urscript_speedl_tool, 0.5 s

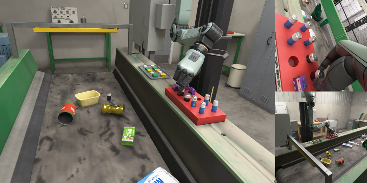R 202 332 777, -26 96 15, -54 -1 -84, 9, tips 20 36 148, 21 75 150, 8 54 76, -13 51 67. Base. Camera 590, 2 41 91, 100 -5 0

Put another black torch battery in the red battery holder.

speedl(in_tool([0.002, -0.001, 0.003, 0.00, 0.00, 0.00]), a=5)
rq_move(255)
set_thumb([0.000, 0.000, 0.000])
set_index([0.000, 0.000, 0.000])
set_middle([0.000, 0.000, 0.000])
set_ring([0.000, 0.000, 0.000])
set_base([0.000, 0.000, 0.000])
